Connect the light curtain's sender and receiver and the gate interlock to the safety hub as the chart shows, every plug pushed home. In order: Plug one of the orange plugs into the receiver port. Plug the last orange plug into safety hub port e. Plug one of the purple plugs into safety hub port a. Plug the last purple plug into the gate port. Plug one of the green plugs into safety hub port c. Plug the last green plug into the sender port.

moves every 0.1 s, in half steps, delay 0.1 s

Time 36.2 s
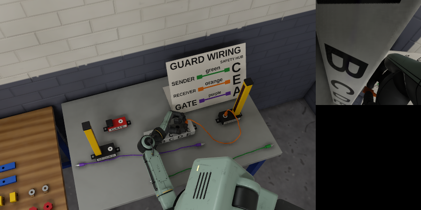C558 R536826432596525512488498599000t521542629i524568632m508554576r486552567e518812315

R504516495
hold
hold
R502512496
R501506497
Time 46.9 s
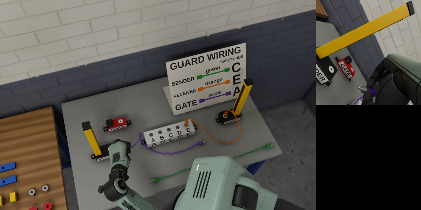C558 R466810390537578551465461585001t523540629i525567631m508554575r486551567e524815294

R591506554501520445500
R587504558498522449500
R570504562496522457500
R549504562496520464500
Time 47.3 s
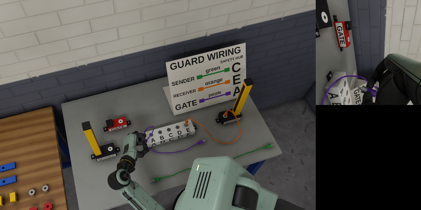C558 R488811401571556543464476590001t523540629i525567631m508554575r486551567e522815297

R514506560495512470500
R486510556493506474500
R477524550489504476500
R482538540488502477500
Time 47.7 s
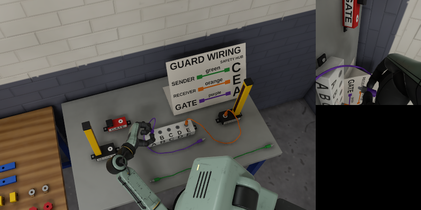C558 R494811413586539533469488594002t523540629i525567631m508554575r486551567e513813307

R494544525489502483500
R505538511494502490500
R507522503
Rt501510495i502492496
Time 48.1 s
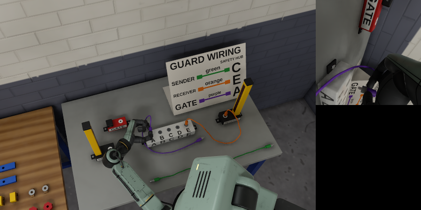C558 R493819419592529528471500596001t523540629i525567631m508554575r486551567e508812313

Rt500509496i501493497
Rt500505497i500496498
hold
hold
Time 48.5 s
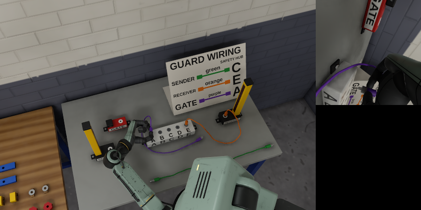C558 R493820419591529528471500596002t522540629i524568631m508554575r486551567e508812312

hold
R500504500507500503500
R499506498512498507500
R499508498514498508500
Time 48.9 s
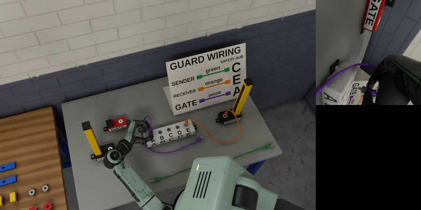C558 R493821419591530529471497596002t522540628i524568631m508554575r486551567e509812312

R500508500516500506500
R500508500512500504500
R500506500507500503500
R502504499
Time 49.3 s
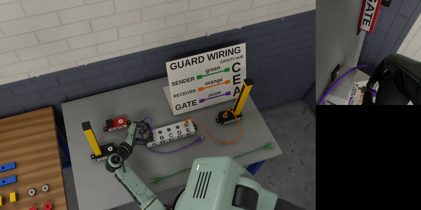C558 R493822419589531532471486595002t522540628i524568631m508554575r486551567e511812310

hold
R500500500
hold
Rt501507497i501495498
R500502500501498502500i501494498
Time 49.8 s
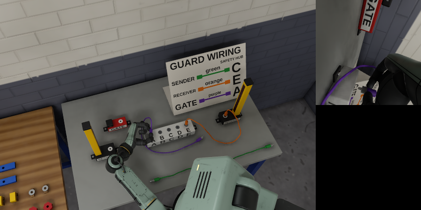C558 R493823419589531533471485594002t522540628i524568631m508554575r486551567e511812310

R503504501
R503506501
R500508500i501494497
R500508500
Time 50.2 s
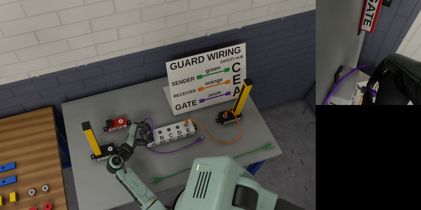C558 R493824419589531533470484594002t522540628i524568631m508554575r486551567e511813309

R500508500
R500508500
R500508500t501508496
Rt502510496i502492496
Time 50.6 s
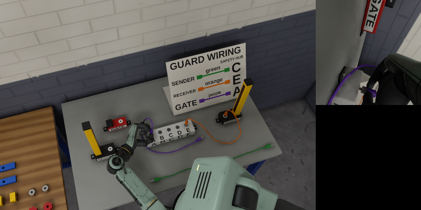C558 R493825419589531534470484594002t522540629i524567631m508554575r486551567e511813309

R500506500t502511495i502491495
Rt503512494i502490494
Rt503513494i502489494
Rt503514493i502488493
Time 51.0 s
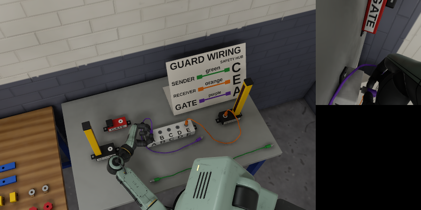C558 R493826419589531534470484594002t522540628i525567631m508554575r486551567e512813309

Rt503517492i503486492
R498504501t503519490i503483490
R496504500i500482489
R498508497t504518490
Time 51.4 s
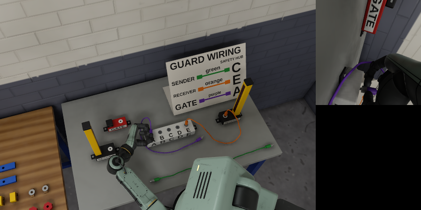C558 R493826420589531534470484594000t521542629i532567632m508554575r486551567e511813309

R501506497i502481488
R503508501
R501512502
R503514501
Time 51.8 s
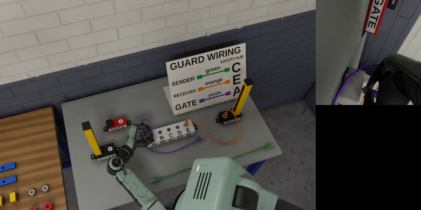C558 R493827419589531534470484594000t520541628i524567631m508554575r486551567e512813309

R503516501
R504520500
R504520500
R504518500
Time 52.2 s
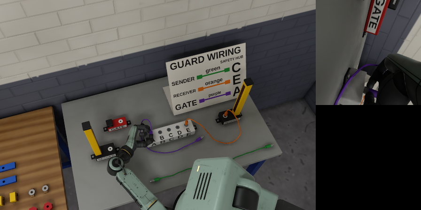C558 R493828419589531534470483594000t519542628i524567632m508554575r486551567e512813308

R504514500
hold
hold
R504510500499500498500
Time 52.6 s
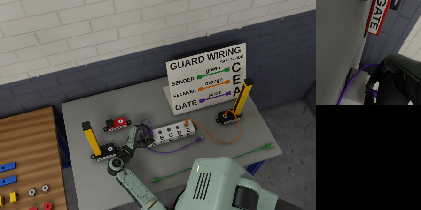C558 R493828419589532534470483594000t519542628i524567632m508554575r486551567e512813308

R503506501
R502500499
R500496500
R500496500
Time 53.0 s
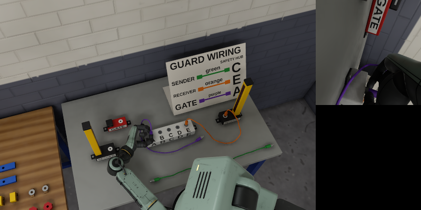C558 R493828419589531534470484594000t520541628i524567632m508554575r486551567e512813308

hold
R500502500
R500506500t504519490
Rt504514493i503487491m500499503r500499503
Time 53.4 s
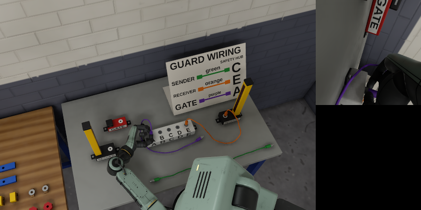C558 R493828419589531534470484594000t520541629i524567632m508554575r486551567e512813308

Rt503503498i501500497m500499507r500499506
R493502497t502495501i498509499m500497510r500497511
R486498492t502493501i498510499m499499510r500498509
R474488488t501493501i498509500m499500507r500499506
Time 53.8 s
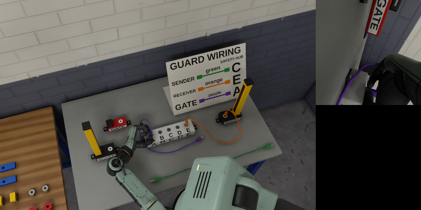C558 R492828418589531534470484594004t522540628i524573630m508552584r487549576e512813308

R464482485t500497500i499503500m500500503
R463478486m500500502
R469474489t500501500
R482482495i500499500
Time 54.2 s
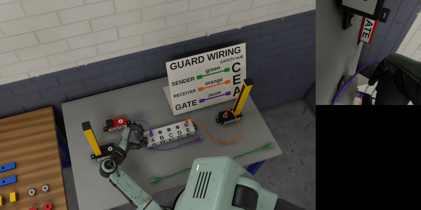C558 R484824415589531534470484594011t522535629i523578630m508552589r487548580e508812310

Rm500501500
hold
hold
hold
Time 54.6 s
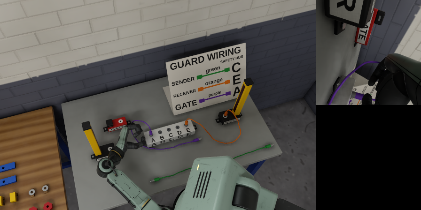C558 R483822415589531534470484594010t522536629i523577630m508552590r487549580e507812310

hold
hold
hold
R505484485503498508500t500496500i499504500
R511466469502496515500t500494500i499506500
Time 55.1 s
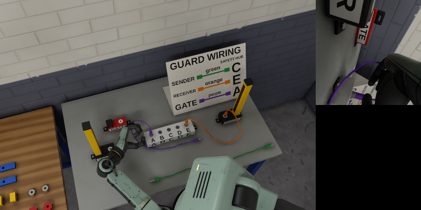C558 R483822415589531534470484594010t522536629i523577630m508553590r487549580e507812310

R523454457502494522500
R531448452504494528500
R546450449502496532500
R560456450500500533500
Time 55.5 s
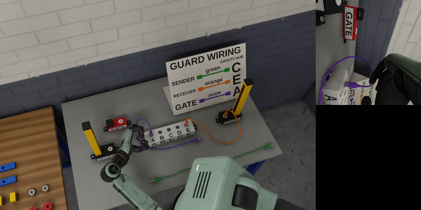C558 R487814406581545539469476592019t522530629i523583630m508553590r487549580e515814302

R577470458495506534500
R592488470493512533500
R596506487490518530500
R593518498489522528500
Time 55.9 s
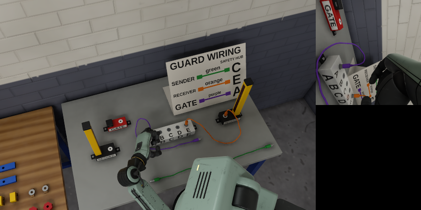C558 R503808397567566535479472593019t522530629i523583630m508553590r487549580e527815293

R591526501489524528500
R589532505491526527500
R587534511493526523500
R587538514493526523500
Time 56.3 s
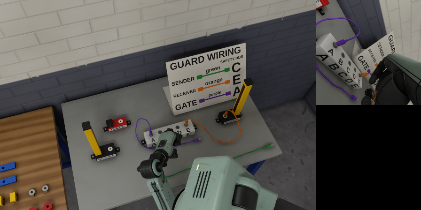C558 R523814396554582519501477597019t522530629i523583630m508553590r487549580e529815288

R589544517492528521500
R584546520493528519500
R571544522495522515500
R551540524494516509500
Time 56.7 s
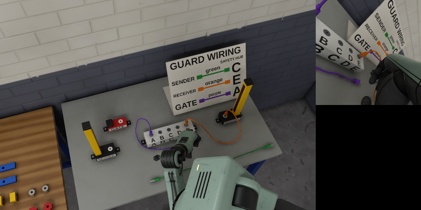C558 R541824398541591504525484596019t522530629i523583630m508553590r487549580e526815290

R529534527495510503500
R511526521496504500500
R504512510
hold
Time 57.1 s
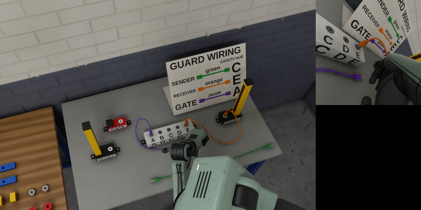C558 R549831403536593497533490594019t522530629i523583630m508553590r487549580e526815296

R500500500
hold
R500504504
R500508514
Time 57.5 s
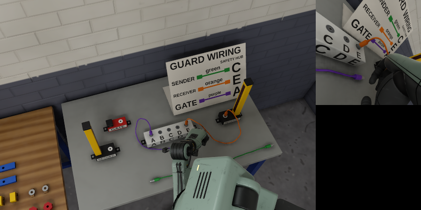C558 R549831403537593497533490594019t522530629i523583630m508553590r487549580e526815296

R501510523
R499514529502502499500
R499518532
R499522532
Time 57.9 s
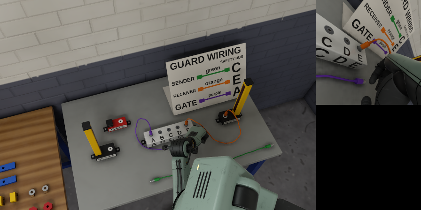C558 R549834407537593497534489594019t522530629i523583630m508553590r487549580e526815300

R500522526
R500520519
R500520512
R500516504
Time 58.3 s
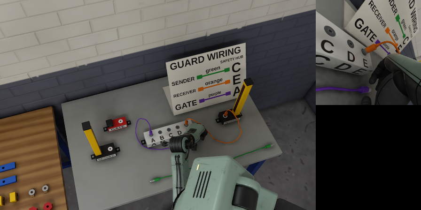C558 R549839413537593497534489594019t522530629i523583630m508553590r487549580e525814304

R500510500
R500504500
hold
Rt500503500i500497500
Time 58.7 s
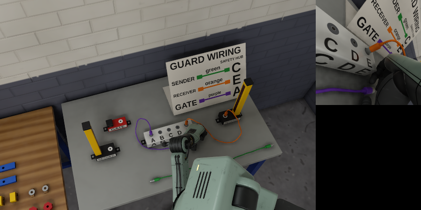C558 R549841414537593497534489593019t522530629i523583630m508553590r487549580e526814304

Rt501505500i501495500
hold
Ri501495500
Rt500501500i500495500
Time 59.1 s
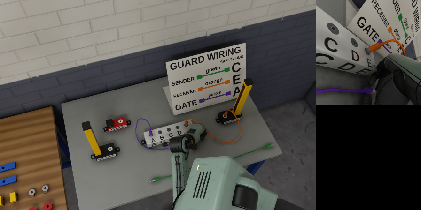C558 R549841414537593497534489594012t522534628i524579630m508553590r487549580e526814304

Rt500501500i500495500
Rt500502500i500495500
Rt500503500i500495500
Rt500504500i500495500
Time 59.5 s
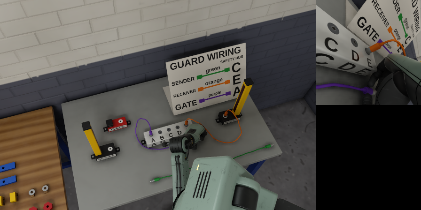C558 R549841414537593497534489594008t522536628i524573631m508553590r487549580e526814303

Rt500501500i500495500
Ri500498499
Rt501503499i501496498m500500498r500500498
Rt501507497i501493496m500499496r500500496
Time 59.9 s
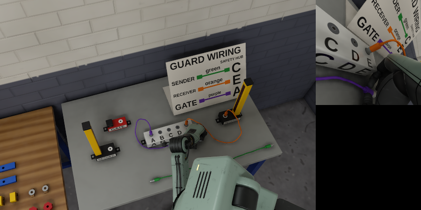C558 R549841414537593497534489594005t522537628i524569631m508553590r487549580e526814303

Rt501508497i501492496
Rm500500496r500500496
Rt501507498m500500496r500500497
Rm500500496r500500497
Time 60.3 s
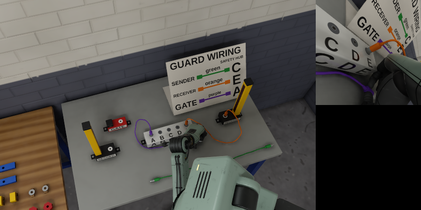C558 R549841414537593497534489594001t522540627i524568631m508552584r487549575e526814303

Rm500500496r500501497
hold
R499496498t501509497i502490495m500500496r500501497
R497492492i502489495r500501497
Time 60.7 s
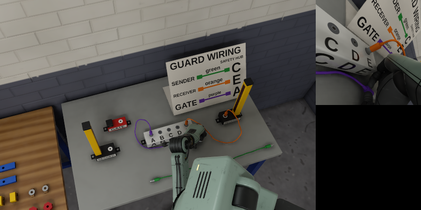C558 R549841414537593497534489594001t523540628i524568631m508552580r487550571e526814303

R499486487t501510496m500501497
R498480482504500500500t501509497i502490495r500501498
R488472477508496505500t500505498i501493496m500502498r500502498
R471456473510490508500t500504499i501494497
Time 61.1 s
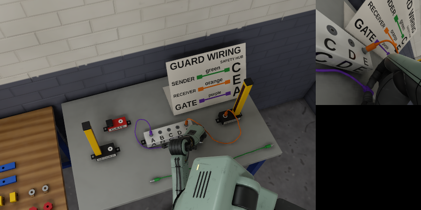C558 R548837411537593500533487593001t523540628i524568632m508553576r486551568e526815301

R452444473511486517500t500505498
R432438482512480526500t500506498i501493496
R416436492511472533500t501507497i502492495
R407440502509468540500t501508497i502491495
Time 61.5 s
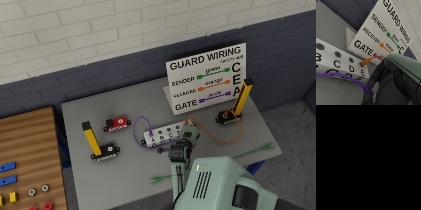C558 R535825407522597513523482596002t522540628i524568632m508554575r486552567e526815294

R404444509508466542500t501509496i502490494
R404448513507466545500t501510496i502489494
R407452519504466547500
R409458525502466548500
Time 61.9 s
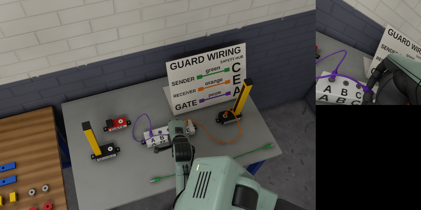C558 R512813409487597520503480598002t523540628i525568632m508554575r486552567e526815298

R412466532500468548500
R415474545497468547500
R422484557495470548500
R435496565490474547500
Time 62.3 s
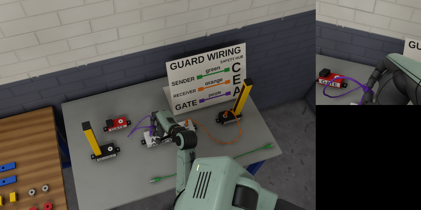C558 R491806417450586512486479597002t523541628i525568632m508554575r486552567e526814309

R447506569487480544500
R461514570486486537500
R474522567485490533500
R479524563484492531500
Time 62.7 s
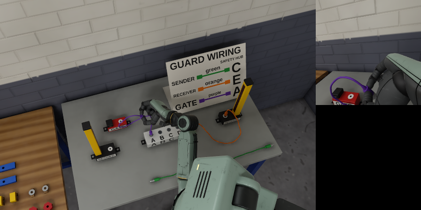C558 R479807432426567495477483596002t523541628i525568632m508555575r486552567e527810326

R481526560485494529500
R482528557484496524500
R482530554483498522500
R476532548482498521500
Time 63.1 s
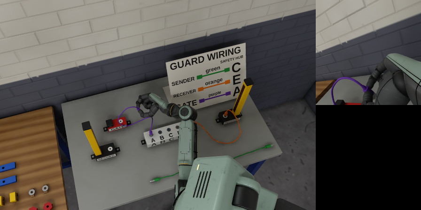C558 R474812444415549483474490596002t523541628i525568632m508555575r486552567e529804339

R469534541481496519500
R466534529484496515500
R468528509488498508500
R473520496492498503500
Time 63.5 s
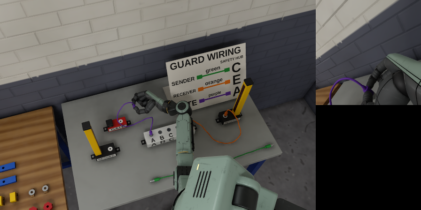C558 R467819451410535474471498596002t523541628i525568632m508555575r486552567e528797351

R487510494
R496502498500500500500
hold
hold
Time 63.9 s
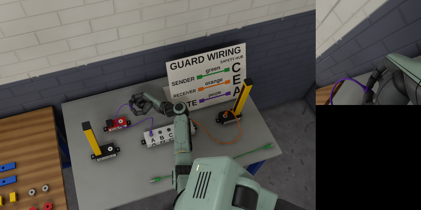C558 R465820450410533472470500596002t523541628i525568632m508554575r486552567e526796352

R490500492497500499500
R479500482496500500500
R472502475494500502500
R469504470493500500500
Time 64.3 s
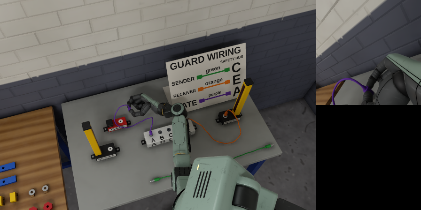C558 R462820448410532471470502595002t523541628i525568632m508555575r486552567e525798350

R465502468491500501500
R464502469491500501500
R468504473494500502500
R473506477496500500500
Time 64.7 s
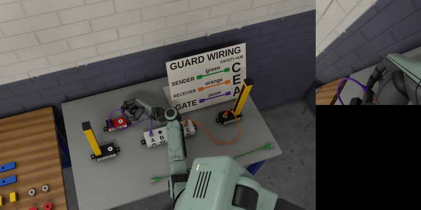C558 R454821441410530469470508595002t523541628i525568632m508555575r486552567e523801345

R482506483
R489508490
R495506496
hold
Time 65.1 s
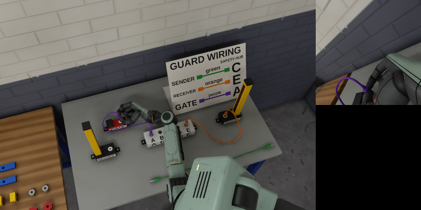C558 R450823438410530469470510595002t523541628i525568632m508555575r486552567e521803341

hold
hold
R502502499t502512494i502487492
R502506499t502513494
R500508500t501512495i502487493
